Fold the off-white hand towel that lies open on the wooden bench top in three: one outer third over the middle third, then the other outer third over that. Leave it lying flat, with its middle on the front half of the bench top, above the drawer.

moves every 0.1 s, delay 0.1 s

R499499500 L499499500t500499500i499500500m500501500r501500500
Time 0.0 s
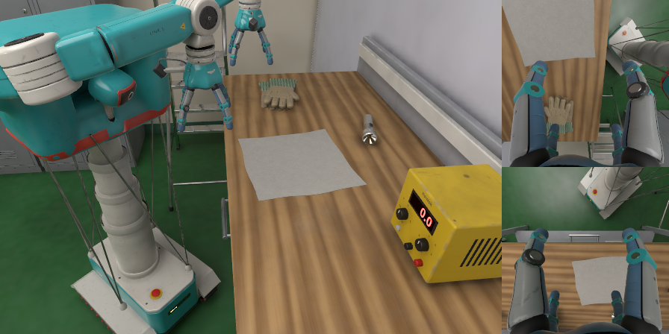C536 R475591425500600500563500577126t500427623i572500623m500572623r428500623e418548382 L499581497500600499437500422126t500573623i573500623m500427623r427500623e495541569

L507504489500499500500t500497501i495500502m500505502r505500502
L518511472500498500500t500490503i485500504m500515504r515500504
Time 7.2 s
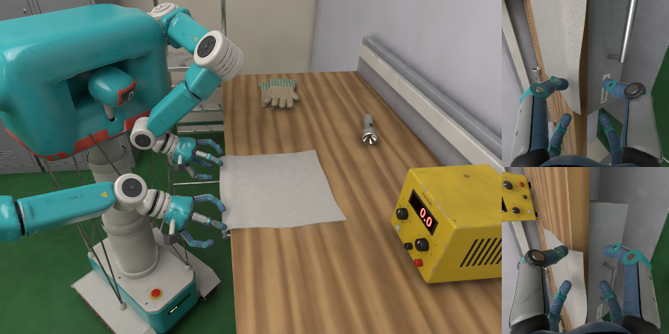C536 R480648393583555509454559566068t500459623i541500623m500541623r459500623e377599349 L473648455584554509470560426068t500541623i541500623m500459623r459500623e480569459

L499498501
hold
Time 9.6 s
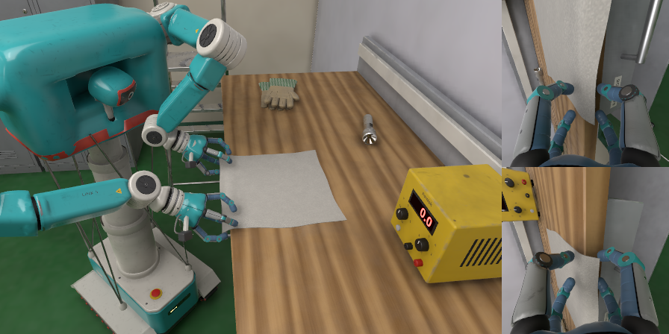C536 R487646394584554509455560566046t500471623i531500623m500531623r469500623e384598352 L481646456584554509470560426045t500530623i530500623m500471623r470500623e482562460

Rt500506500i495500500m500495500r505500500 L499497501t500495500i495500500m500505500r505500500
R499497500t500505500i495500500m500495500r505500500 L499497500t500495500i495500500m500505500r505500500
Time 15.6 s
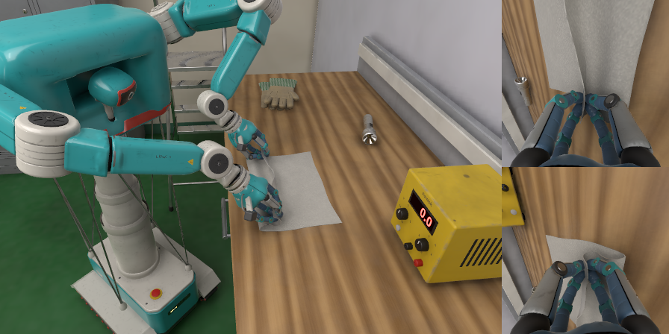C536 R515640396564577507439546564009t500489623i511500623m500512623r490500622e415577374 L509639458565576507454546424010t500512623i511500623m500489623r489500622e505544493

R500494501t500495500i506500500m500505500r494500500 L499495501500500501500t500504500i506500500m500495500r494500500
R500489500t500495501i507500502m500507502r494500501 L499490500t500504500i506500502m500494501r495500501
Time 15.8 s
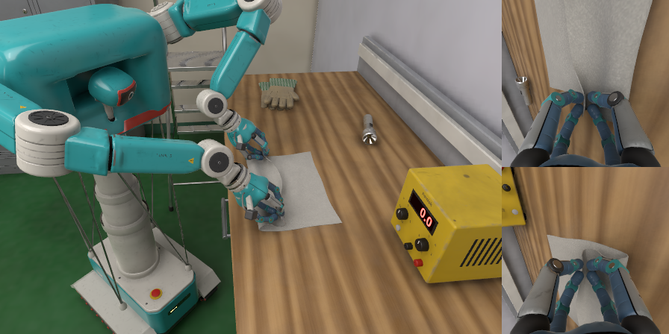C536 R515639396564577507439546564017t500484622i514500621m500514621r485500622e415576374 L509639458564576507454546424018t500517623i514500621m500485622r484500622e505544493

R499483500500500501500t500494501i507500502m500507502r494500501 L499483500t500505500i506500502m500494501r496500501
R499475501r495500501 L499476500500500501500i505500501r496500501
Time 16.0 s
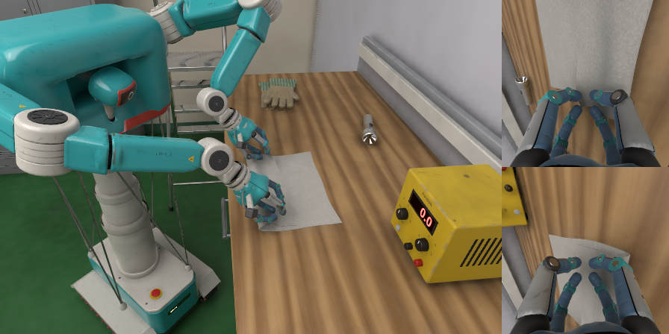C536 R516637396564577507439546564023t500482623i518500623m500518623r482500622e415575373 L509636458564577507454545424023t500518623i518500623m500482623r481500622e505541494

R497472500500500501500t500496500i504500500m500504500r496500500 L500474500500501502500t500504500i505500500m500496500r496500500
R486478496500500499500t500496500i504500500m500504500r496500500e489481484 L503480497504506505500t500504500i505500500m500495500r495500500
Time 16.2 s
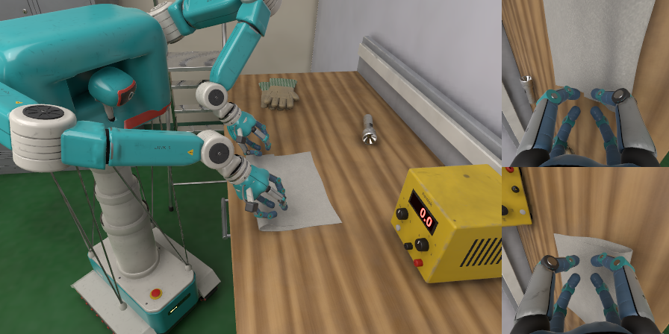C536 R515631396563577507438545564030t500478623i521500623m500521623r478500623e414571372 L509631458563577507453545424029t500522623i521500623m500479623r479500623e504537498

R475486493501500495500i504500500m500504500r496500500 L505488492508511507500t500504500i504500500
R470491491501500494500t500496500i505500500m500505500r495500500 L505493489509513508500t500505500i506500500m500494500r494500500
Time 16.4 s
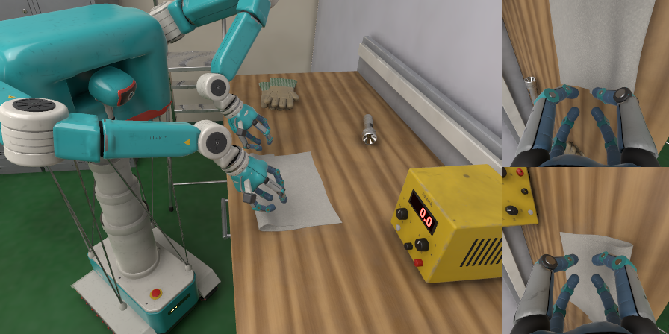C536 R513627395564577507438546564033t500476623i523500623m500523623r477500623e413569369 L510628458561579506449545427033t500523623i523500623m500477623r477500623e504535499

R470493491501500494500t500497500i504500500m500504500 L506494489508514508500
R472494493501500494500t500496500i505500500m500505500r496500500 L506495491508515508500t500505500i506500500m500494500r494500500
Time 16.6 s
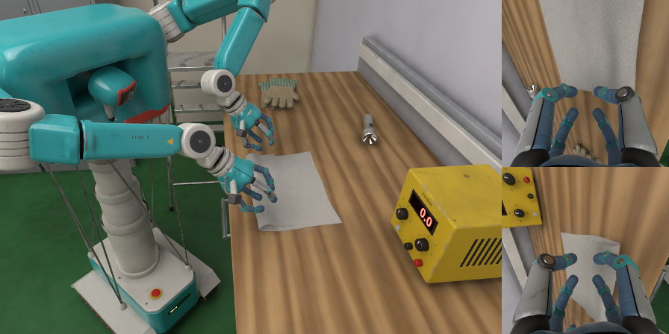C536 R505625392568573507441549565039t500473623i526500623m500526623r474500623e404566359 L511626454555583506437547438040t500527623i527500623m500474623r473500623e504534501

R473495494501500495500t500496500i504500500m500504500r496500500 L506496491508515508500
R475496495501500495500t500496500i504500500m500504500r496500500 L506496490507515508500t500506500i506500500m500494500r494500500
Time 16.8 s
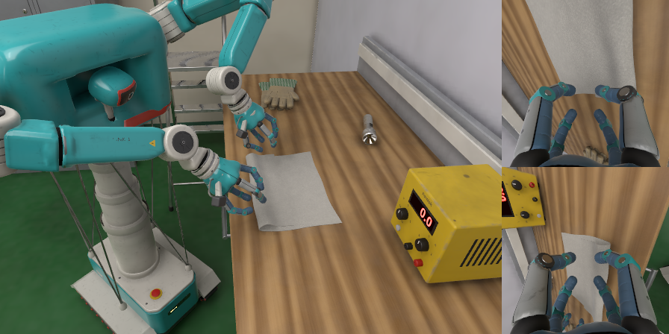C536 R499624391572569508444551565044t500471623i528500623m500529623r472500623e398566354 L512626453551586505427546449046t500530623i530500623m500471623r470500623e504533502

R477497495500500495500t500496500i504500500m500504500r496500500 L506497490507515508500t500504500i504500500m500496500r496500500e500499502
R479498496500500496500i504500500r496500500 L506498490507515508500t500506500i506500500m500494500r494500500e500500501
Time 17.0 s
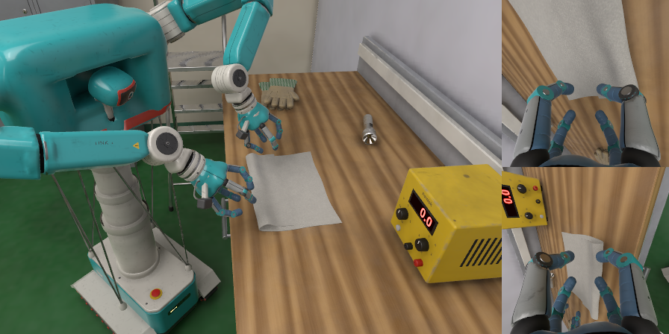C536 R495623390574567508445552566047t500469623i530500623m500530623r470500623e395567352 L514625451547588505421544457050t500532623i532500623m500468623r468500623e504533503

R481498497501500496500t500497500i504500500m500504500r496500500 L506497490506516508500t500504500i504500500r496500500e501502501
R483499498501499496500 L506497490506516508500t500506500i506500500m500494500r494500500e503505502
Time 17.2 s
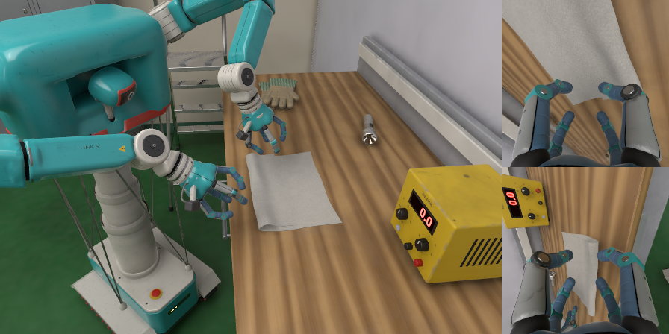C536 R491623389576565508447554566052t500467623i532500623m500532623r468500623e391569349 L515625448542591505414541469056t500535623i534500623m500466623r465500623e504533503

R485500499500499497500t500497500i503500500m500503500r497500500 L506498490505516508500t500504500r496500500e504507502
R486502500500500498500 L507499491505516508500t500505500i506500500m500494500r494500500e504508501
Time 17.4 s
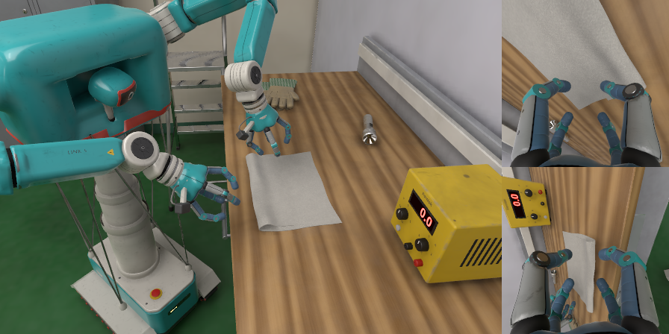C536 R486623388578562509449555566056t500465623i535500623m500535623r465500623e385571346 L517625446535593504408536484064t500539623i538500623m500462623r462500623e505535504

R486503501500500497500t500497500i503500500m500503500r497500500 L507499491504516508500m500496500e503508499
R486505501500500497500i502500500m500502500r498500500 L506501491504516507500t500506500i506500500m500494500r494500500
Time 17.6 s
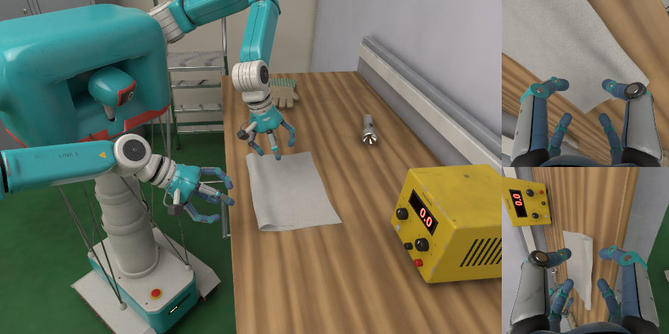C536 R484624388579561509450556566059t500464623i536500623m500536623r464500623e382574345 L518625443530595503405530497069t500541623i541500623m500459623r459500623e506537504

R487506501500500497500t500498500i502500500m500503500r498500500 L506501490503517507500t500504500i504500500m500496500r496500500
R488508502m500502500 L506502490503517508500t500506500i506500500m500494500r494500500
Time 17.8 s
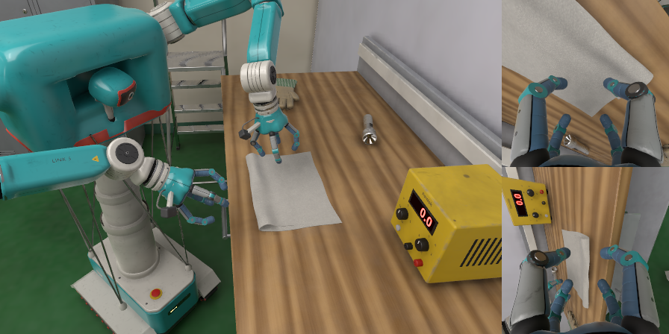C536 R481625388581559509451557566061t500462623i537500623m500537623r463500623e379577344 L520625441525597503404525510075t500545623i544500623m500456623r456500623e507539503

R489510503501500498500t500498500i502500500m500502500r498500500 L506503490502517508500t500503500i504500500m500496500r496500500
R490512504501500497500 L506504490502517507500t500506500i506500500m500494500r494500500
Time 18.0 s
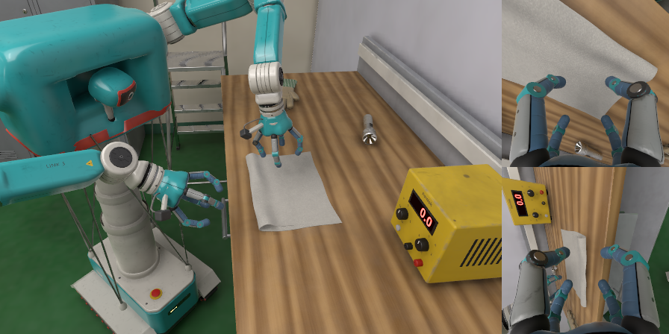C536 R478628388581558509452558566063t500462623i538500623m500538623r462500623e377580343 L521626439519598502404518523081t500547623i547500623m500453623r453500623e508542502

R490513504t500498500i502500500m500502500r498500500 L506505490502517507500t500503500i504500500m500496500r496500500
R492514505500500498500 L506505491501517507500t500506500i506500500m500493500r494500500
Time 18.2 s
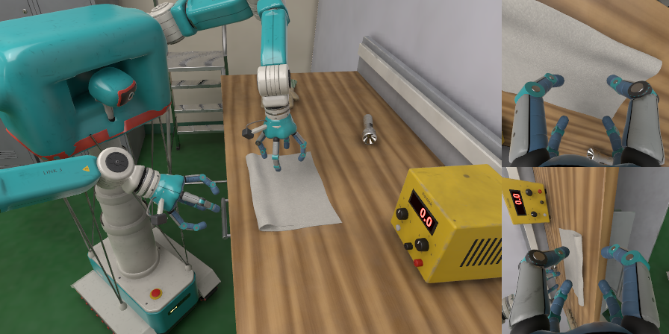C536 R476631389583556509453559566065t500460623i539500623m500539623r461500623e375584343 L522628436514599502407512535086t500550623i550500623m500450623r450500623e508546501

R493516506i502500500m500502500r498500500 L506506491500517507500t500503500i504500500m500496500r496500500
R494518507500500499500t500499500 L506506490500517508500t500506500i507500500m500494500r493500500
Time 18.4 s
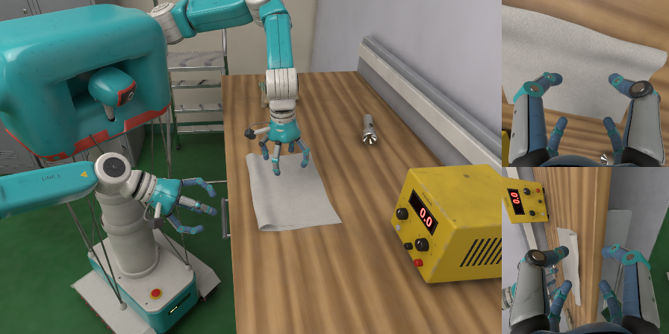C536 R474634390583555509454559566067t500460623i540500623m500540623r460500623e373588344 L524629434508600501412507547092t500553623i553500623m500447624r447500623e509549500

R496516507 L506506491500516507500i505500500r495500500
R498510504 L503504495499510504500
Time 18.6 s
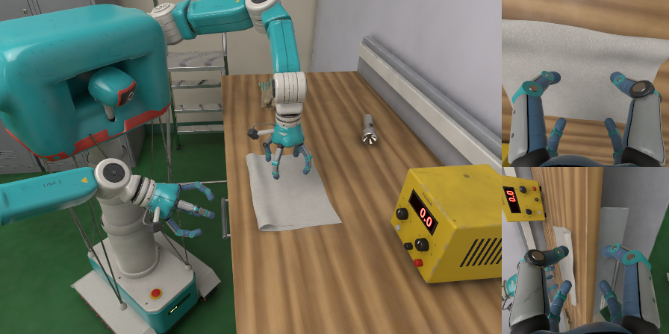C536 R473638391583554509454559566068t500459623i540500623m500541623r460500623e373590344 L525630433503600500417503556096t500555623i555500623m500445624r445500623e509551499

hold
hold
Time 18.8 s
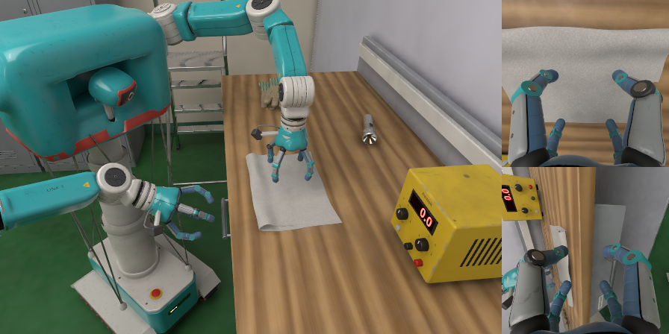C536 R473641392583554509454559566068t500459623i541500623m500541623r459500623e373593345 L526632431500600500422500563101t500558623i558500623m500443624r442500623e509554498

R499498501
L500500500
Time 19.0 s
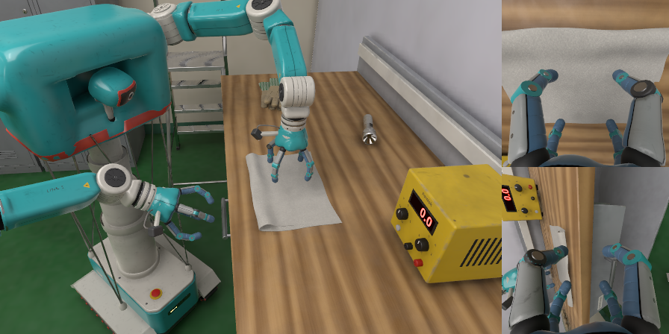C536 R473641392584554509454559566068t500459623i541500623m500541623r459500623e373593345 L526632431500600500422500563102t500558623i558500623m500443624r442500623e509554498

L501510497
L500520494
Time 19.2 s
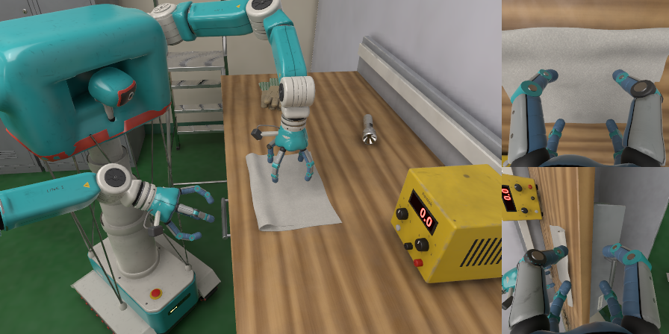C536 R473640392583554509454559566068t500459623i541500623m500541623r459500623e373593345 L526633431500600500422500563102t500558623i558500623m500443624r442500623e509556497

L500521495
L500517498
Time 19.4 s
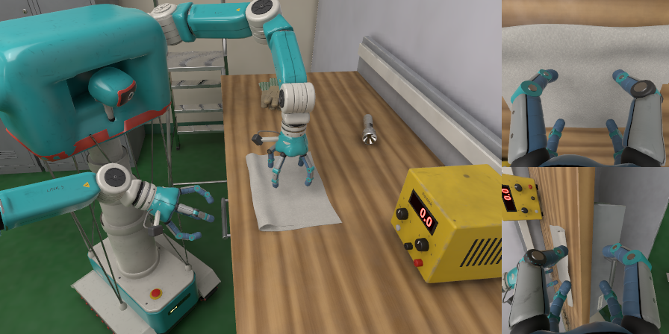C536 R473641392583554509454559566068t500459623i541500623m500541623r459500623e373593345 L526638429500600500422500563102t500558623i558500623m500443624r442500623e509559495

L499512500
L499508500500499500500
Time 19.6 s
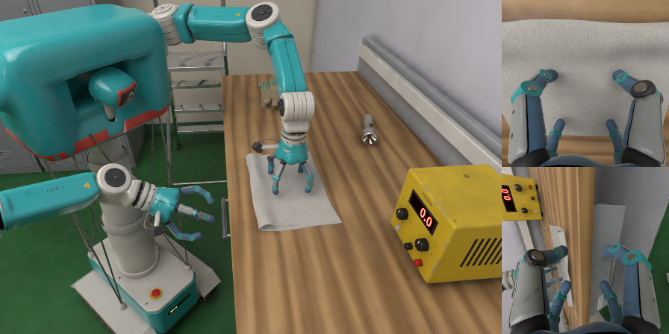C536 R473640392583554509454559566068t500459623i541500623m500541623r459500623e373593345 L526642429500600500422500563102t500558623i558500623m500443624r442500623e509561494

L499504500500491500500
L499502501501482500500m500499500e498497497
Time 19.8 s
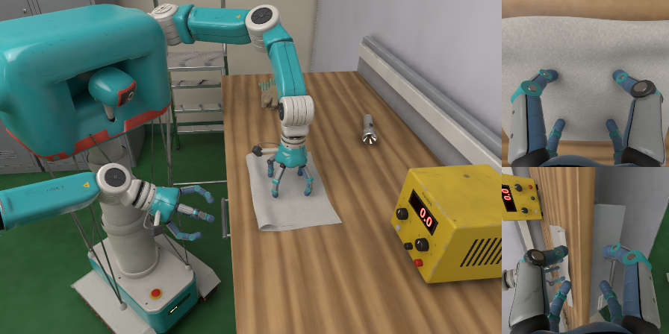C536 R473640392584554509454559566068t500459623i541500623m500541623r459500623e373593345 L526643429500600500422500562102t500558623i558500623m500443623r442500623e509562494

L500502502501473500500
L499502502501465500500
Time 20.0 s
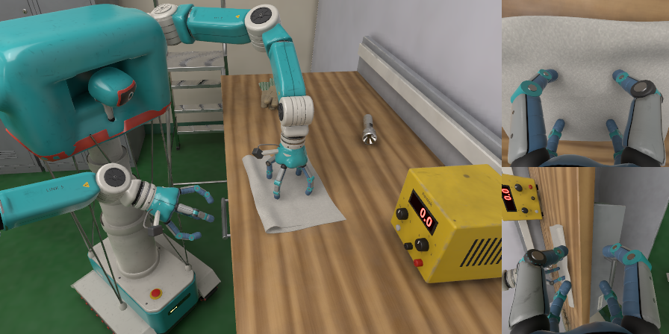C536 R473640392584554509454559566068t500459623i541500623m500541623r459500623e373593345 L526643429500600499414501552102t500558623i558500623m500442623r442500623e508561493

L499502502501459501500t500501500
L499502502501455501500
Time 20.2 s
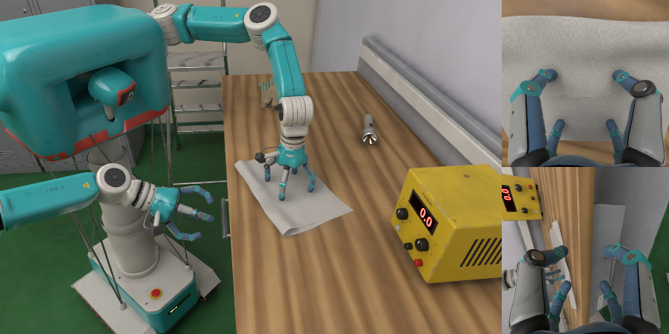C536 R473640392584554509454559566068t500459623i541500623m500541623r459500623e373593345 L526643429501600499402501520102t500558623i559500623m500442623r442500623e508560493

L499502502502452500500
L499502502502450501500
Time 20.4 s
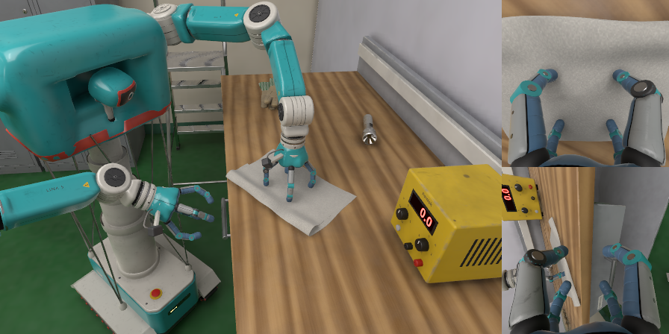C536 R473640392584554509454559566068t500459623i541500623m500541623r459500623e373593345 L526643429501600499401501487103t500558623i558500623m500441623r442500623e508559492

Re500499500 L499502502501450501500e497495494
L500502502501450500500
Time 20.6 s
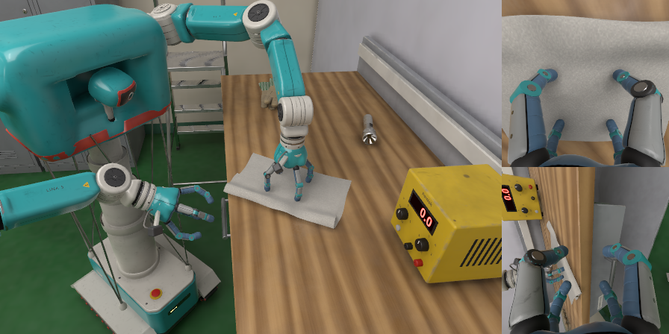C536 R473640392584554509454559566068t500459623i541500623m500541623r459500623e373593345 L526643428500600499409500459103t500558623i559500623m500442623r442500623e507558492

L499502502502450501500
L499502502502451501500i499500500
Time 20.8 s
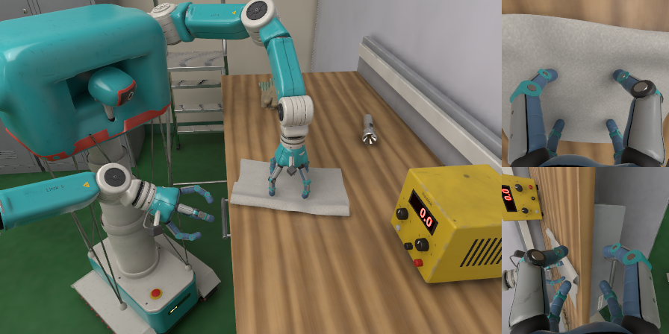C536 R473640392584554509454559566068t500459623i541500623m500541623r459500623e373593345 L526643428501600499437500423103t500558623i559500623m500442623r442500623e506556490

L499503503501453501500
L499502503501456501500
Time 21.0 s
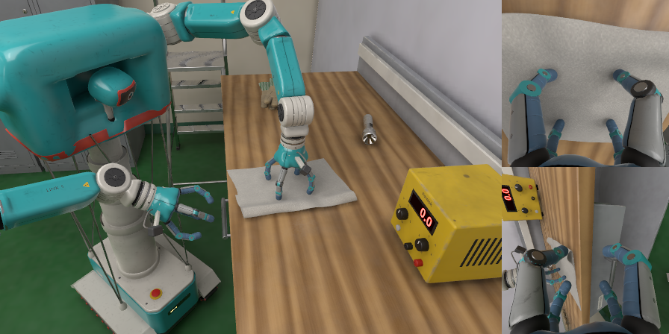C536 R473640392584554509454559566068t500459623i541500623m500541623r459500623e373593345 L526643428501600499468500405103t500558623i559500623m500442623r442500623e506555490

L499502503501461501500
L499502502501467501500e497498494
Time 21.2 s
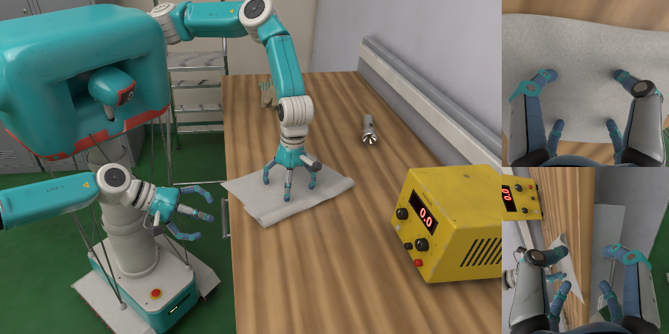C536 R473640392584554509454559566068t500459623i541500623m500541623r459500623e373593345 L526643429501600499499499400103t500558623i559500623m500442623r442500623e505554489

L498502502501474501500
L498502502501481501500i499500501
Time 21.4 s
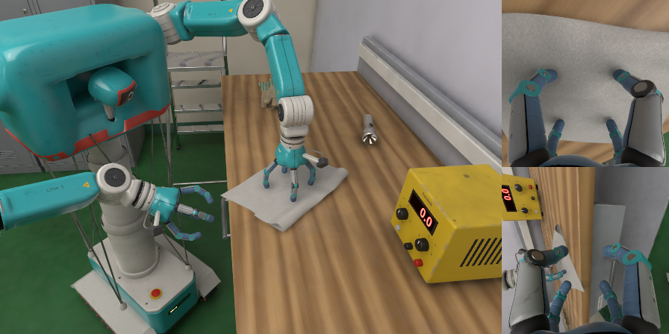C536 R473640392584554509454559566068t500459623i541500623m500541623r459500623e373593345 L527643428501600499521499402103t500558623i558500623m500442623r442500623e504553488

L499502502501489502500
Lt500499500
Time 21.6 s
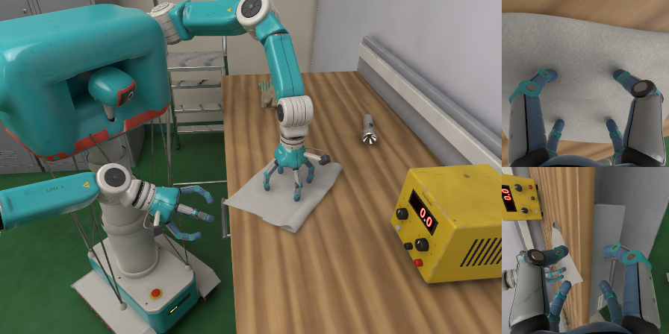C536 R473640392584554509454559566068t500459623i541500623m500541623r459500623e373593345 L526643428501600500532499405103t500558623i559500623m500441623r442500623e504553487

hold
L499503503500499501500
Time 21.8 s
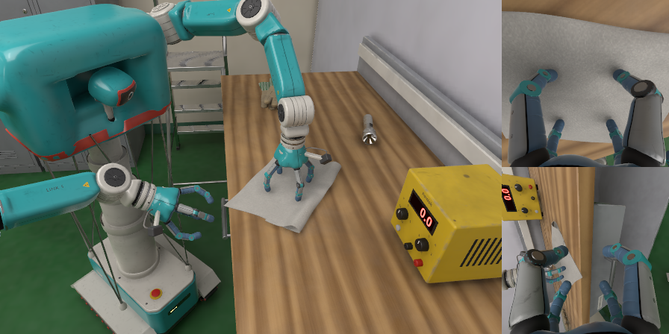C536 R473640392584554509454559566068t500459623i541500623m500541623r459500623e373593345 L526642428501600500534499406103t500558623i559500623m500441623r442500623e504553487

hold
Li498500501
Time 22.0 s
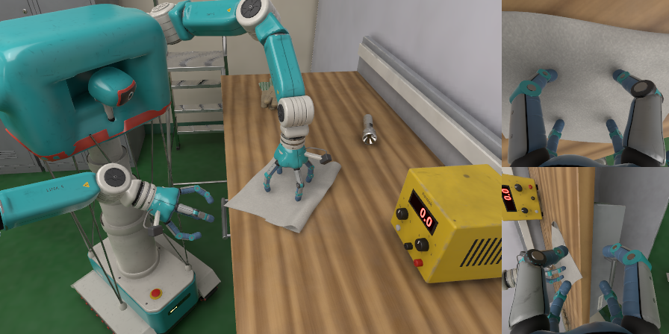C536 R473640392584554509454559566068t500459623i541500623m500541623r459500623e373593345 L526643428501600499534499406103t500558623i559500623m500441623r442500623e504552487

hold
L495503503501497502500
